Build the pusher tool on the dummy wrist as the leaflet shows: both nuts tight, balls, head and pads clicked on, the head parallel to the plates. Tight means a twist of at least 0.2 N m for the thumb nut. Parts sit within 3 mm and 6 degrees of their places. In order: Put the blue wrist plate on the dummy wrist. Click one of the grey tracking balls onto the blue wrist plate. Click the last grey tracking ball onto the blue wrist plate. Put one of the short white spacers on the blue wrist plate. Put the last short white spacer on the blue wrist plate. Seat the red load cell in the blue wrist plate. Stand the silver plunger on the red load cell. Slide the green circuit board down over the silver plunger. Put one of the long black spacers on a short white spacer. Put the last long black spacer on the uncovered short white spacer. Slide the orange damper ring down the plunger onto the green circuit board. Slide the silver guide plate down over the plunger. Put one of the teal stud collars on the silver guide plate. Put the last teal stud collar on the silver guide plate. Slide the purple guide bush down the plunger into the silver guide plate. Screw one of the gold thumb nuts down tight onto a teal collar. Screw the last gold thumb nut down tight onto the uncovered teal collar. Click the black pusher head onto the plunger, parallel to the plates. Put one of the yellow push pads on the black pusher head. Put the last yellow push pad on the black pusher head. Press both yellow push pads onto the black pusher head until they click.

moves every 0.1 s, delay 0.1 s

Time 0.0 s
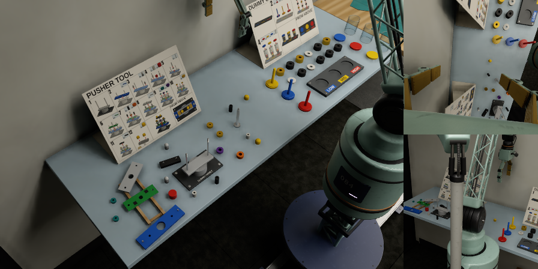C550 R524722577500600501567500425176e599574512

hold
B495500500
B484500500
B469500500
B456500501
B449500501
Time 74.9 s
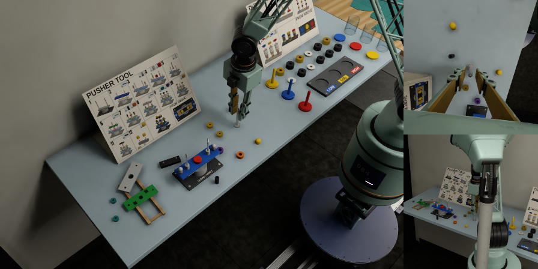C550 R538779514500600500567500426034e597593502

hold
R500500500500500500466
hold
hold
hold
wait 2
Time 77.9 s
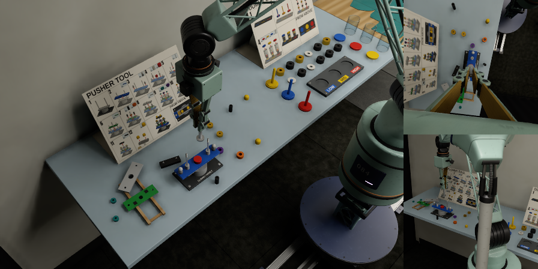C550 R499740459502600502567500426010e595593471

R498535497
R501529501
R501523502
R501515501
R501509500
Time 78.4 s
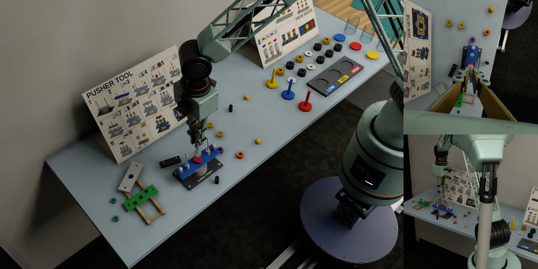C550 R498755458501600500567500426010e589598471

R500504499
hold
R500500500
hold
hold
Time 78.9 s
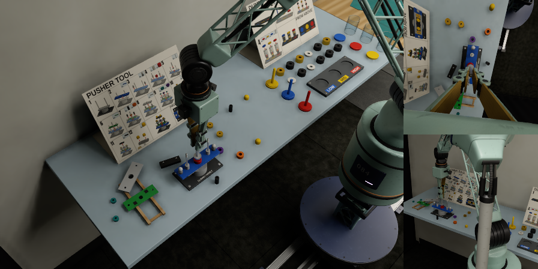C550 R498757458500600500567500426010e588598470

hold
hold
R500504501
R500508502
R500510502
R500507501
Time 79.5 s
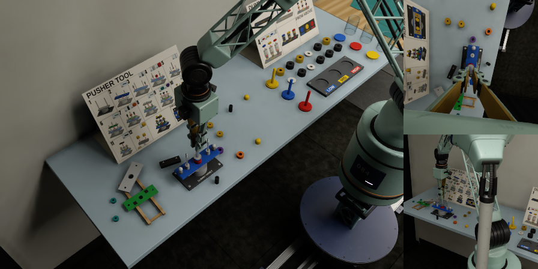C550 R498760459501600500567500426010e587599471

R500504500
hold
R500500500
hold
R500500500500500500515
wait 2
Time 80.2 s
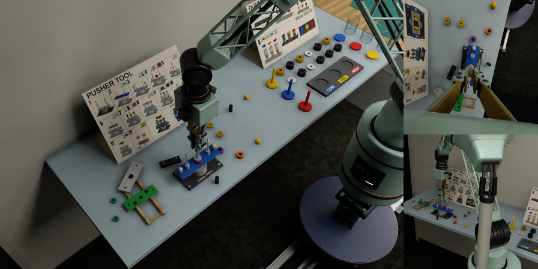C550 R498761459500600500567500426011e586600471

hold
hold
hold
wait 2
R500492500
R498483498
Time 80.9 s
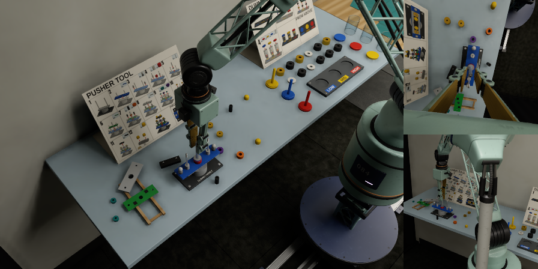C550 R498760459500600500567500426026e587599471

R490472491
R478471483500501500526
R467488479
R459510477500501499500
R456524475500502500500
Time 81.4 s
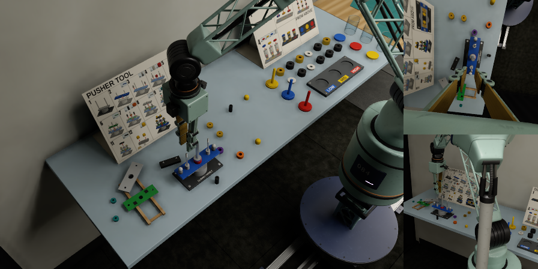C550 R485752450501600501566500425039e582603467

R458526473
R458526474500501502500
R458529476499501502500
R459529476499502502500
R460527476
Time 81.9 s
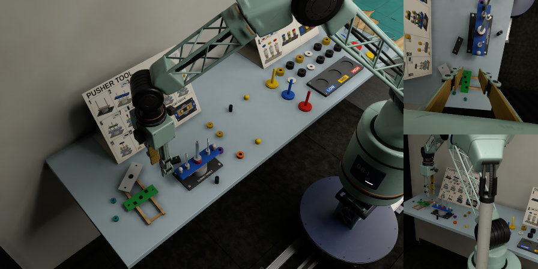C550 R463766437503600501564499423052e562624458

R465525478
R471523482499501503500
R479520486
R485518489
R492514494
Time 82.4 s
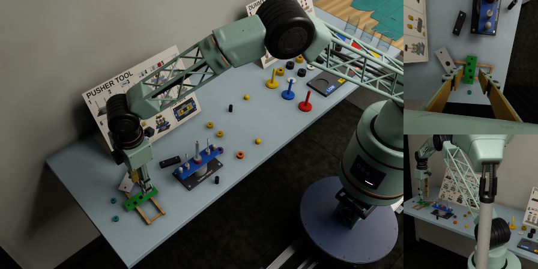C550 R449777428502600501562500422052e551641452

R497509497
R500504500
R500501500500501501500
hold
hold
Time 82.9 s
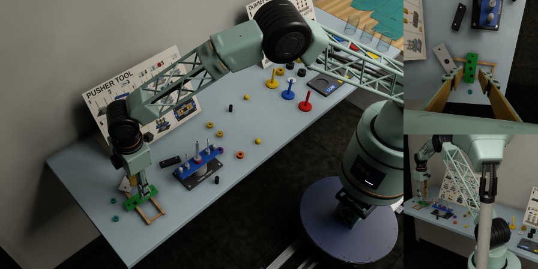C550 R448779427500600501562500421052e550642451

hold
hold
R499505500
R499510500
R499518500
R500521500
